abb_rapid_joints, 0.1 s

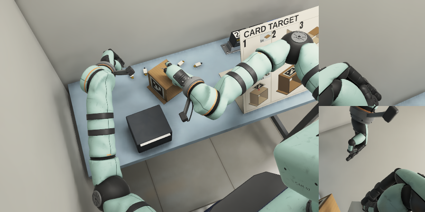R joints 90 39 -79 114 45 -114 115, 573 -29 169, 65 -21 -72, 75 26 60, 0, tips 11 37 103, 17 40 105, 3 40 104. L joints 66 26 -19 72 70 -71 48, 698 72 157, 12 -53 -84, -96 14 -22, 0, tips 18 -37 67, 15 -40 105, 5 -37 63. Torso joints 217. Base. Camera 150 275 872, 42 -26 -87, -56 -83 -2
T_ROB_R: MoveAbsJ [90.3,38.9,-79.4,113.9,45.0,-113.6,115.3], vmax, fine, tool0;
T_ROB_R: g_MoveTo 0.0;
T_ROB_R: Set_thumb [10.9,36.7,103.2];
T_ROB_R: Set_index [17.3,40.1,104.7];
T_ROB_R: Set_middle [3.0,40.1,104.4];
T_ROB_L: MoveAbsJ [66.2,26.5,-18.5,72.4,69.7,-71.3,48.4], vmax, fine, tool0;
T_ROB_L: g_MoveTo 0.0;
T_ROB_L: Set_thumb [17.7,-37.3,67.3];
T_ROB_L: Set_index [14.7,-40.4,104.7];
T_ROB_L: Set_middle [4.9,-36.6,62.5];
Set_torso [217.2];
Set_base [0.0,0.0,0.0];

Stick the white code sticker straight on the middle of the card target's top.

T_ROB_R: Set_thumb [14.4,46.5,99.3];
T_ROB_R: Set_index [17.2,33.4,102.3];
T_ROB_R: Set_middle [3.5,37.2,102.9];
T_ROB_L: Set_thumb [17.6,-37.4,67.4];
T_ROB_L: Set_index [14.6,-40.2,105.0];
T_ROB_L: Set_middle [4.8,-36.6,62.4];
Set_base [-0.1,0.1,0.0];
